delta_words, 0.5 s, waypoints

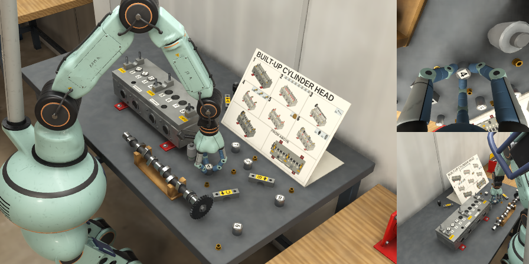R 44 1139 1248, 1 100 0, 67 -1 74, 24, tips 0 -19 147, 18 11 147, -18 10 147. Base. Camera 1988, 1 62 78, 100 -1 0

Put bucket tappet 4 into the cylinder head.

R left 6 up 46 away 7 close 15t500514494i483489491m516491491
